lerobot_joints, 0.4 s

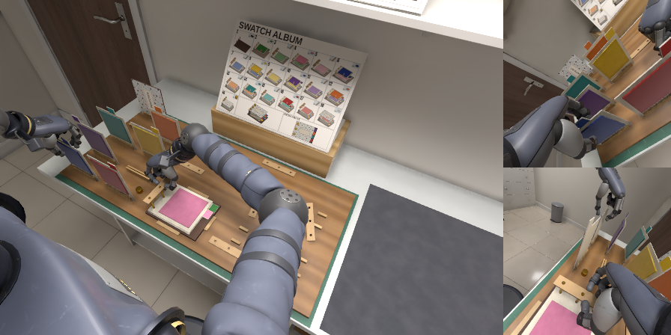R joints 69 -6 -88 66 98 -58 -26, 413 214 70, -26 -4 -97, -7 100 -2, 10, tips 17 28 107, 18 61 108, 7 45 65, -10 42 58, -22 41 53. L joints 117 123 -121 132 56 -58 14, 348 484 149, 4 17 -98, -100 0 -4, 26, tips 15 -26 124, 24 -68 126, 6 -67 125, -10 -40 66, -22 -39 60. Torso joints 706. Base. Camera 92 -241 748, 58 29 -76, 48 -87 3
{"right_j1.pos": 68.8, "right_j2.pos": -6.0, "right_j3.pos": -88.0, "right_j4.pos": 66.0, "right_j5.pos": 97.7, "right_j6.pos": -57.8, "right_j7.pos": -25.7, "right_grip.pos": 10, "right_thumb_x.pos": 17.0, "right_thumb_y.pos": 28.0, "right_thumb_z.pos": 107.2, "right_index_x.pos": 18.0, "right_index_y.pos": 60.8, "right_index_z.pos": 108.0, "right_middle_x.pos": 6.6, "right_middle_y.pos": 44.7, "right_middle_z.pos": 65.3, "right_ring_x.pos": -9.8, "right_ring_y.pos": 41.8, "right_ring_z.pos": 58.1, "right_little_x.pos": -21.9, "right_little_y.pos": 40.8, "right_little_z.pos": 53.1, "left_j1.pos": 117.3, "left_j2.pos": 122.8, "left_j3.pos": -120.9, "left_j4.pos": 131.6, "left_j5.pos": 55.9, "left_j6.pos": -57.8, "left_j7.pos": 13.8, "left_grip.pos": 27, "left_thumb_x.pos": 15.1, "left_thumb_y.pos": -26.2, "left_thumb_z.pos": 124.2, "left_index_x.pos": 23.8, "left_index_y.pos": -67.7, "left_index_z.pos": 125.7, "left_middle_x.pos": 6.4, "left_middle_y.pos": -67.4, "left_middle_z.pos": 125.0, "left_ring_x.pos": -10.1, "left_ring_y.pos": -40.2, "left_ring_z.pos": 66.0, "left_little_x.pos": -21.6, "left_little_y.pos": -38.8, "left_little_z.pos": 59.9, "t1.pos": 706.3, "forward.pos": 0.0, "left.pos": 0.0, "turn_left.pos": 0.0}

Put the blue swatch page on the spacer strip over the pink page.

{"right_j1.pos": 68.5, "right_j2.pos": -6.1, "right_j3.pos": -88.1, "right_j4.pos": 65.6, "right_j5.pos": 97.6, "right_j6.pos": -57.7, "right_j7.pos": -26.0, "right_grip.pos": 0, "right_thumb_x.pos": 17.0, "right_thumb_y.pos": 29.1, "right_thumb_z.pos": 105.4, "right_index_x.pos": 18.8, "right_index_y.pos": 56.4, "right_index_z.pos": 105.9, "right_middle_x.pos": 6.6, "right_middle_y.pos": 44.6, "right_middle_z.pos": 65.0, "right_ring_x.pos": -9.9, "right_ring_y.pos": 42.3, "right_ring_z.pos": 57.5, "right_little_x.pos": -21.3, "right_little_y.pos": 40.9, "right_little_z.pos": 52.7, "left_j1.pos": 117.3, "left_j2.pos": 122.8, "left_j3.pos": -120.9, "left_j4.pos": 131.6, "left_j5.pos": 55.9, "left_j6.pos": -57.7, "left_j7.pos": 13.7, "left_grip.pos": 27, "left_thumb_x.pos": 15.4, "left_thumb_y.pos": -26.6, "left_thumb_z.pos": 124.2, "left_index_x.pos": 23.8, "left_index_y.pos": -67.7, "left_index_z.pos": 125.6, "left_middle_x.pos": 6.4, "left_middle_y.pos": -67.3, "left_middle_z.pos": 125.1, "left_ring_x.pos": -10.1, "left_ring_y.pos": -40.2, "left_ring_z.pos": 65.8, "left_little_x.pos": -21.1, "left_little_y.pos": -38.7, "left_little_z.pos": 59.3, "t1.pos": 706.3, "forward.pos": 0.0, "left.pos": 0.0, "turn_left.pos": 0.0}
